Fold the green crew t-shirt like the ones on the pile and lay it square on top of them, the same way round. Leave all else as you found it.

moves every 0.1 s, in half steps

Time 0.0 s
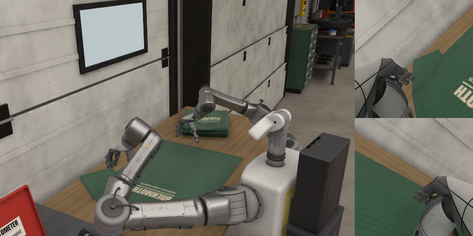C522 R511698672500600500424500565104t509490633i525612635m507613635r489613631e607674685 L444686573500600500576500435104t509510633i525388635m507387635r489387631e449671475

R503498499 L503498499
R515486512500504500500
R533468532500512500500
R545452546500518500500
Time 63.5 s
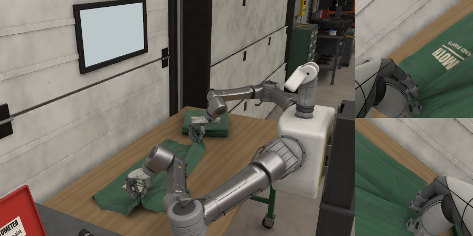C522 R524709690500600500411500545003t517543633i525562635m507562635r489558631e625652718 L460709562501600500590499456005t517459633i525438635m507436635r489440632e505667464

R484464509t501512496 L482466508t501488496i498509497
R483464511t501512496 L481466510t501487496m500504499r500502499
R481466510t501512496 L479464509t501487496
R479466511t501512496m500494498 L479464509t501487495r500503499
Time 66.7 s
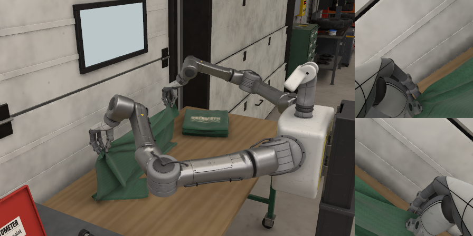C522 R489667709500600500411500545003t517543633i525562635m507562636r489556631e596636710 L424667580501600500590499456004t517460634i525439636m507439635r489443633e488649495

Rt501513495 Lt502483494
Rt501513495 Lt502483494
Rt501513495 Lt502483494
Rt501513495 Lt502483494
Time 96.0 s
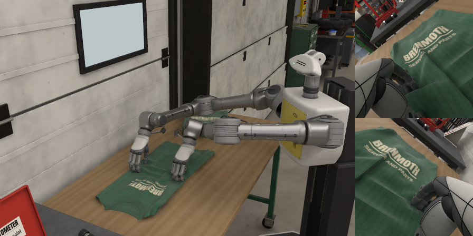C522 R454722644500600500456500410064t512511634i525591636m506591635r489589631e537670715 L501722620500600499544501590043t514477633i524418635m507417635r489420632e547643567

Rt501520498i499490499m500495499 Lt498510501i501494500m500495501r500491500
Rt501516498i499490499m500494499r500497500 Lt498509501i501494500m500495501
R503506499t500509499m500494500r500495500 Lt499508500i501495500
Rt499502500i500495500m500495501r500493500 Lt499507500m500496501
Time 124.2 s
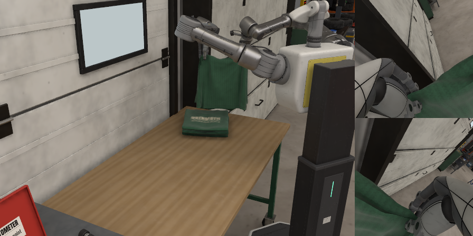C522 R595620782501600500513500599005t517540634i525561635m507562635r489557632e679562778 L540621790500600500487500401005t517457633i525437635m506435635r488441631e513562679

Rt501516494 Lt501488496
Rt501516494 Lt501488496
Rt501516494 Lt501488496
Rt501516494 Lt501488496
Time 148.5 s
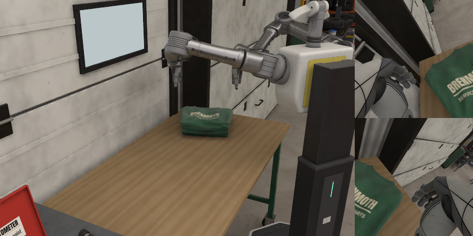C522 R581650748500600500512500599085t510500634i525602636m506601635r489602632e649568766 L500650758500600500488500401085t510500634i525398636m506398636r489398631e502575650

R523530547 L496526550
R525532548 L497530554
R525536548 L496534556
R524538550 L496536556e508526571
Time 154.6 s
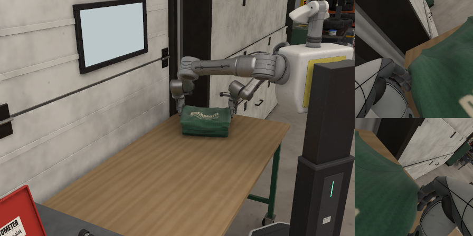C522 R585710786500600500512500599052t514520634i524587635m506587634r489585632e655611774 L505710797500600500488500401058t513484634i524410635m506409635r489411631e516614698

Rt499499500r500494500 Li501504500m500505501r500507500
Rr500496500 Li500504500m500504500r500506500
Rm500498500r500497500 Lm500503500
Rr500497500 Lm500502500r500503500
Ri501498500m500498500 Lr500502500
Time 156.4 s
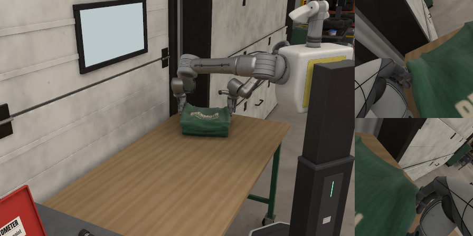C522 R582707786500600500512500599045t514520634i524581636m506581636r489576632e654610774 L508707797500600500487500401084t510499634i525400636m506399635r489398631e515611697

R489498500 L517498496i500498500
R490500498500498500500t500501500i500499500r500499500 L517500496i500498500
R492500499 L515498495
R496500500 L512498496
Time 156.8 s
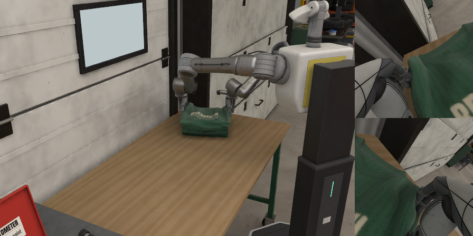C522 R580707787500600500511500599044t514520634i524581635m506580635r489575631e653610773 L510707796500600500487500401085t510500634i524398636m506398635r489398631e515610697

Rm500499500
Rt500501500
Li501500499
Lt500502500i501498499m500498500r500499500
R501498498500502500500t499496501i501504501m500504501r500505501 Lt499504500i501495499m500495500r500496500
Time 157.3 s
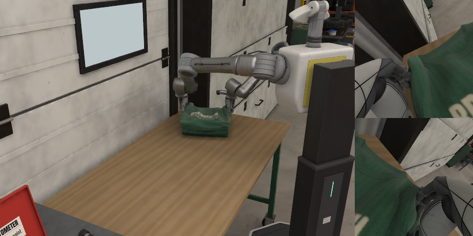C522 R579707787500600500512500599043t514521634i524580635m506579635r489575632e652611773 L510708796500600500487500401087t510501634i525397635m506397635r489397631e515610697

Rt500501500i501500500m500501500r500504500 L505498498497498501500t500501500i501498500m500499500r500499500
Rt500497500i501503500m500505500r500509500 Lt500503500i500495500m500497500r500497500
R504498500t499495499i500507499m500507499r500510499 L504496500t499504500i500494500m500497500r500496500
R506498500t498489499i500512499m500510499r500512500 L503496499t499504500i500493500m500496500
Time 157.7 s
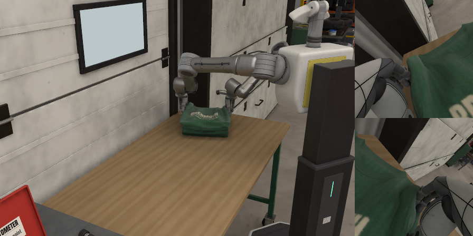C522 R579707787500600500512500599053t513516634i525585635m506586635r489586631e652611773 L510707796500600499488499401097t509505634i525391635m506393635r489392632e515610697

R506496500t498485499i500516499m500511500r500512500 L501496498
R511496498t498487500i500518499m500511500r500512500 L496496499
R518496496t498490500i500518499m500511500r500511500e507494505 L490496498
R525498496t499491500i500511500m500511500r500511500e514494507 L485496501t500496501i500503501m500501500r500504500
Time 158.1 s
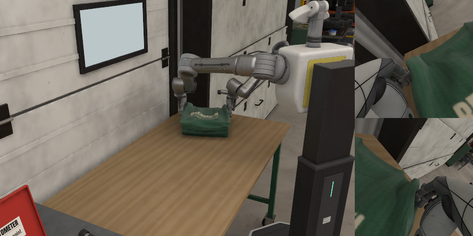C522 R581707787500600500512500599083t511502634i525604634m506598635r489599632e654610774 L508707796500600499488499401100t509506634i525388635m506392635r489391632e515610697

R529498496t499492500i500505501m500511500r500510500e514498509 L480496501t500491502i499506502m500503500
R531498497t499494500i500500501e517496511 L478496501t500486502i499508502m500504500
R531498497 L478496501t500489501
R529494496 L476490502t499508498i500497499m500497500r500496500
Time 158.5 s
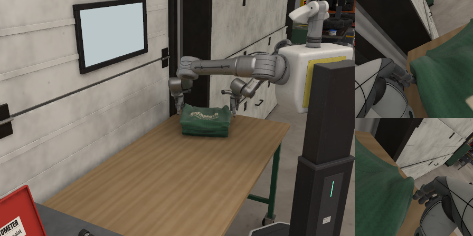C522 R588707786500600500512500599099t509494634i525609635m506608635r489608632e657608776 L503707797500600499488499401081t511493636i524396637m506395635r489395632e516613697

R532492495 L477490500i501496499
R527486495 L477484498i500496499
R523478496 L481476499i500499499
R517464496 L487462500t500501500e502488505
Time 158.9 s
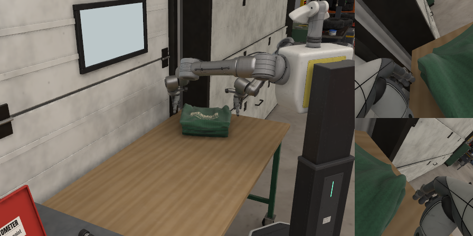C522 R592703785500600500512500599099t509494634i525609635m506608635r489608632e662606778 L498704798500600499488499401098t509506634i525392636m507392635r489391632e516615697

R511452498 L494450498e497478503
R507448494 L500446496e494472498
R503452491 L503450491e492474493
R500454487 L505450487e490470492
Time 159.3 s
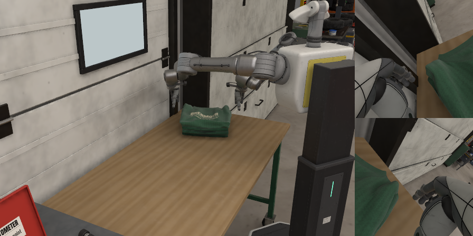C522 R593694784500600500512500599099t509494634i525609635m506609635r489609632e664598780 L497694797500600499488499401099t509506634i525391635m507392635r489391632e514608695

R497448486 L506448485e490468488
R498442482 L505442481e487464478
R497438480 L508440473e484462475
R495436473 L508436467e484458468
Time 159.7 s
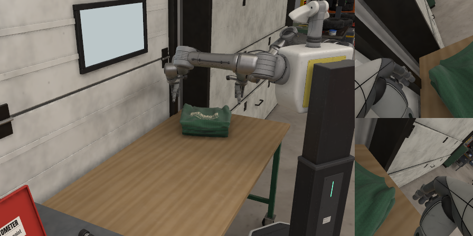C522 R592682780500600500512500599099t509494634i525609635m506609635r489609632e664590779 L497683793499600499488499401099t509506634i525391635m507392635r489391632e510599689

R491434467 L509432463e485452465
R489436460 L510432457
R486436457e482460485 L511432453
R486436452e477458481 L511434448
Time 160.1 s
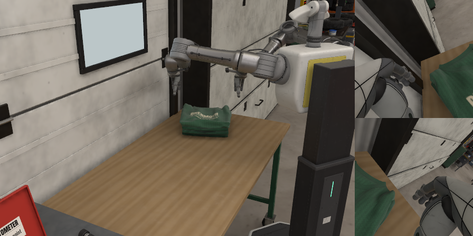C522 R589669772500600500512500599099t509494634i525609635m506609635r489609632e661582777 L498669784499600500488499401099t509506634i525391635m507391635r489391632e506587679

R483438449e474458478 L510434444
R482440446 L510436440
R480446444 L511440436
R481450442 L509446435
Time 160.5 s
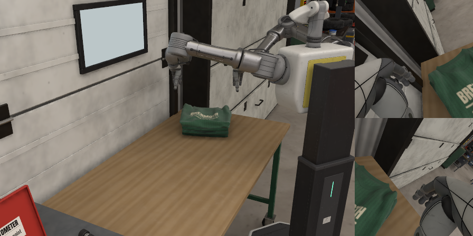C522 R584657761500600500512500599099t509494634i525609635m506609635r489609632e656573772 L500657772499600500488500401099t509506634i525391635m507391635r489391632e503579665

R482454440 L510454433
R482460440 L511458436
R484464441 L512462440e501478447
R485470448 L509468446
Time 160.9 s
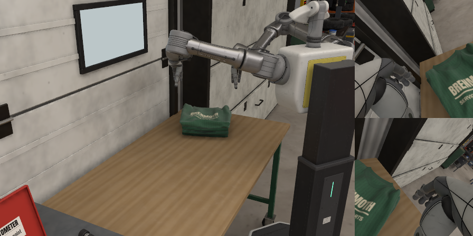C522 R580649749500600500512500599099t509494634i525609635m506609635r489609632e649568767 L501649759499600500488500401099t509506634i525391635m507391635r489391632e502574651

R489474455 L512474451
R494484470 L510484467
hold
hold
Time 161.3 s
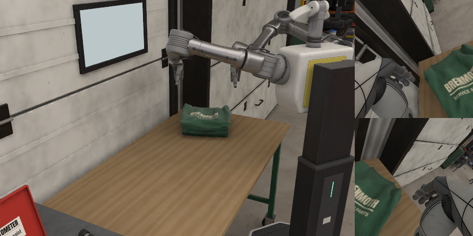C522 R579646744500600500512500599099t509494634i525609635m506609635r489609632e646566763 L502646753499600499488499401099t509506634i525391635m507391635r489391632e503572644

hold
L503498499
hold
R502496494
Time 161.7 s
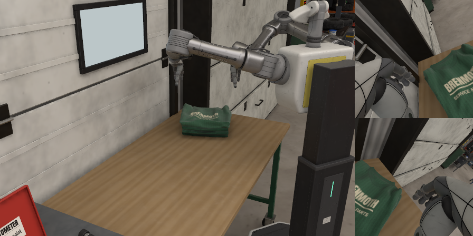C522 R579646744500600500512500599099t509494634i525609635m506609635r489609632e646566763 L502646753500600499488499401099t509506634i525391635m507391635r489391632e503572644

hold
hold
hold
hold
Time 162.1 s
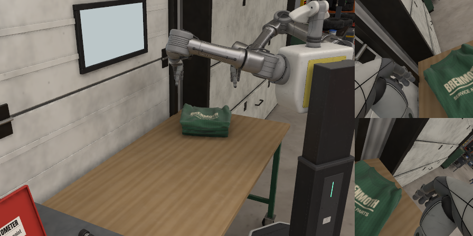C522 R579646744500600500512500599099t509494634i525609635m506609635r489609632e646566763 L502646753500600499488499401099t509506634i525391635m507391635r489391632e503572644

hold
hold
hold
hold
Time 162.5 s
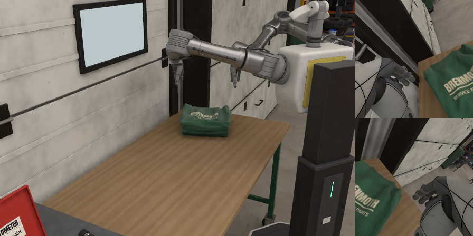C522 R579646744500600500512500599099t509494634i525609635m506609635r489609632e646566763 L502646753500600499488499401099t509506634i525391635m507391635r489391632e503572644

hold
hold
hold
hold
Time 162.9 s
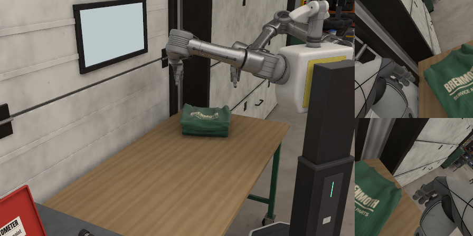C522 R579646744500600500512500599099t509494634i525609635m506609635r489609632e646566763 L502646753500600499488499401099t509506634i525391635m507391635r489391632e503572644

done
